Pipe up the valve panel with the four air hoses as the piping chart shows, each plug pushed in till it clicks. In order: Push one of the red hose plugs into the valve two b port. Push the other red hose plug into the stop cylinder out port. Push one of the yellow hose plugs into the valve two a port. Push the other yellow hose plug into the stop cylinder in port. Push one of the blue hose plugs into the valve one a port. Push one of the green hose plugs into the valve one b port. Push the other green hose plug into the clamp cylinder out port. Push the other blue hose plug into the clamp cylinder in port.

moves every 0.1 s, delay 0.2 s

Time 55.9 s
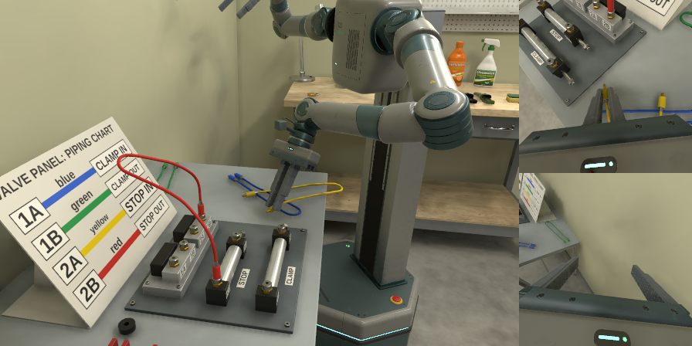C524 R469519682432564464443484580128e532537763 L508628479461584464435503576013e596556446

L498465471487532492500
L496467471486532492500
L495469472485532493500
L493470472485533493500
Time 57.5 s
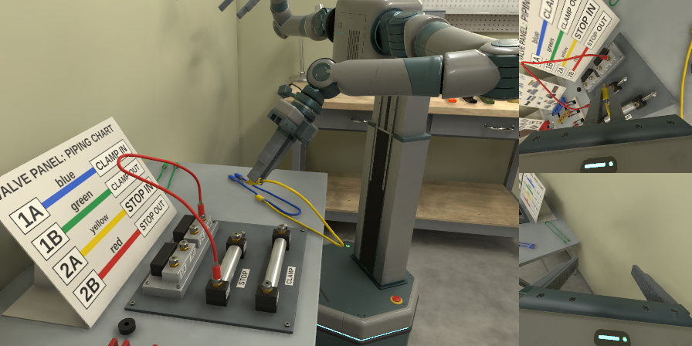C524 R469519682432564464443484580128e532537763 L494594447441577474556561555013e615534442

L478490489479530496500
L477493491478530496500
L477494492478529497500
L478496493477529497500
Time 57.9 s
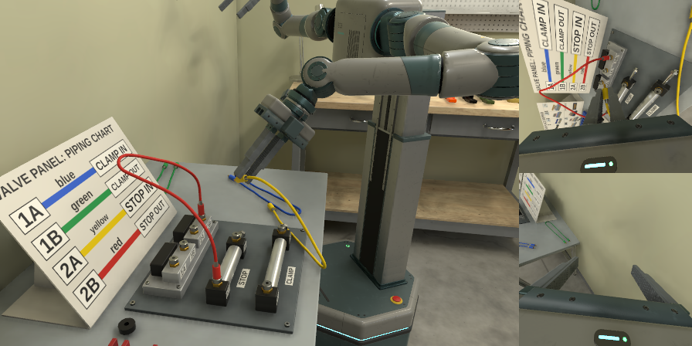C524 R469519682432564464443484580128e532537763 L487591443437574477572567520013e612534442

L478498495477529498500
L478499496477529498500
L479501497477528498500
L480502498476528498500
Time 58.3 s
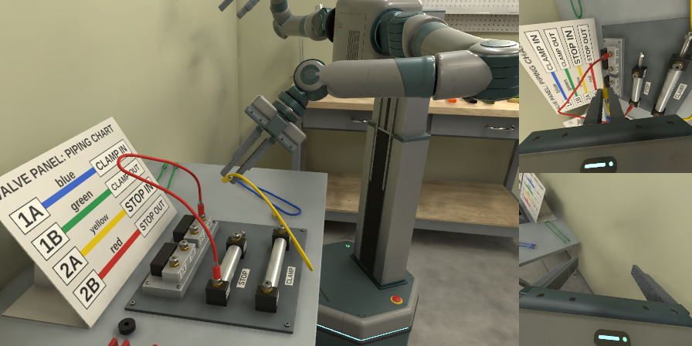C524 R469519682432564464443484580128e532537763 L480590441433571480574565480013e609535442

L480504499476527498500
L481505500475527499500
L482507501475527499500
L484508501474527499500
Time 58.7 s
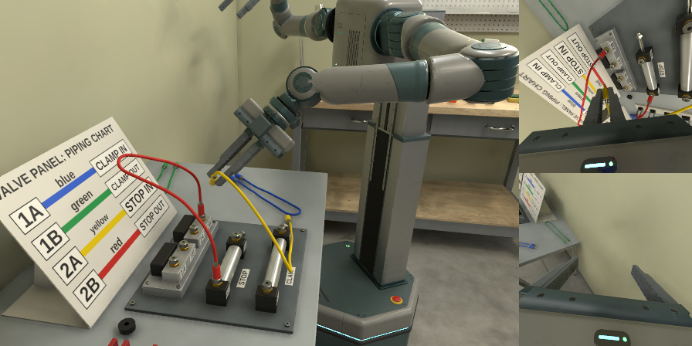C524 R469519682432564464443484580128e532537763 L473591440429568484564553444013e605536442

L485509502474526499500
L487510501474526500500
L488512502474525500500e490502501
L489515502474525501500e488502501
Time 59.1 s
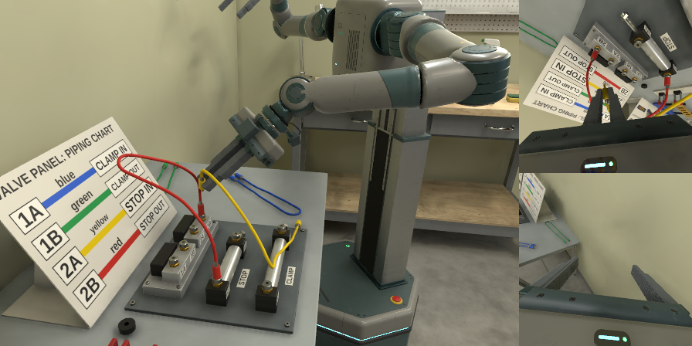C524 R469519682432564464443484580128e532537763 L468594441425565487544533416013e602537442

L489519503475523501500
L491527502480518501500
L492532502487512500500
L496532502
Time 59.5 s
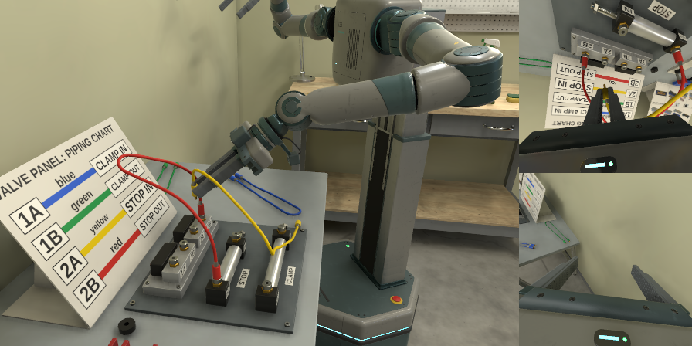C524 R469519682432564464443484580128e532537763 L464600441421561490519509402013e599538442

L498526502
L500517501
L501509501
hold
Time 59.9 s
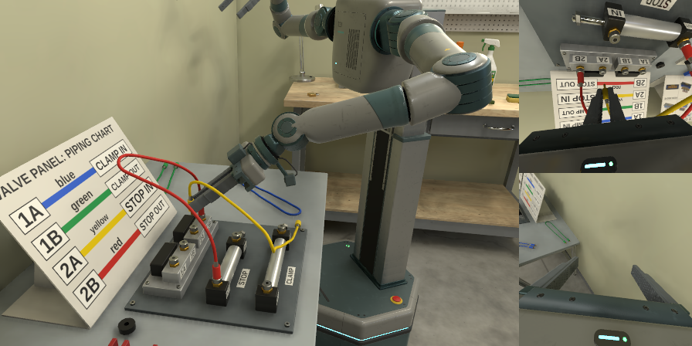C524 R469519682432564464443484580128e532537763 L462609442421560491512500401013e596542443

L501501500
hold
hold
hold
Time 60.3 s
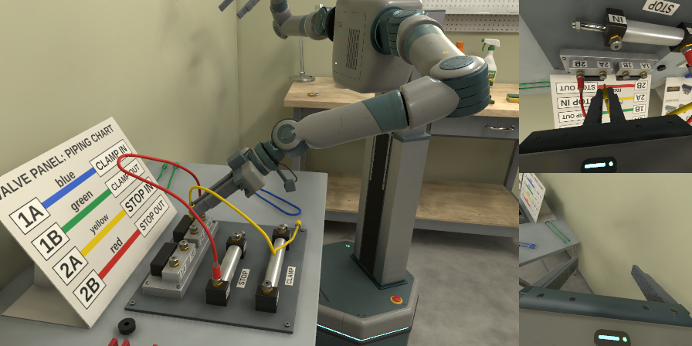C524 R469519682432564464443484580128e532537763 L462611442421560491512500401013e596542443

hold
hold
L501499501
L501498502
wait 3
L501499500
